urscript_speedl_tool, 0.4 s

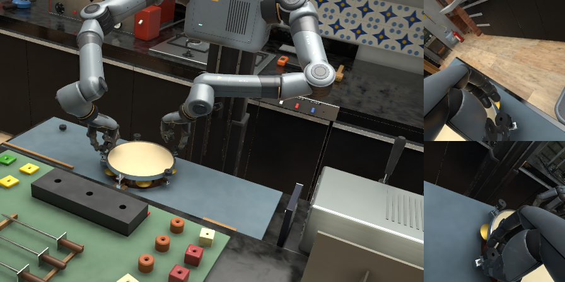R -248 732 1223, 0 100 1, 74 -1 67, 18, tips 17 30 123, 25 64 124, 6 65 125, -14 42 57. L -21 720 1284, 1 100 0, 72 0 -70, 39, tips 17 -19 124, 26 -74 124, 6 -75 124, -13 -40 66. Base. Camera 815, 7 48 88, 99 -14 0

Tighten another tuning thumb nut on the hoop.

speedl(in_tool([0.001, 0.000, 0.002, 0.00, 0.00, 0.00]), a=5) # right
rq_move(246) # right
set_thumb([0.000, 0.000, 0.000]) # right
set_index([0.000, 0.000, 0.000]) # right
set_middle([0.000, 0.000, 0.000]) # right
set_ring([0.000, 0.000, 0.000]) # right
speedl(in_tool([0.000, 0.000, 0.000, 0.00, 0.00, 0.00]), a=5) # left
rq_move(150) # left
set_thumb([0.000, 0.000, 0.000]) # left
set_index([0.000, 0.000, 0.000]) # left
set_middle([0.000, 0.000, 0.000]) # left
set_ring([0.000, 0.000, 0.000]) # left
set_base([0.000, 0.000, 0.000])
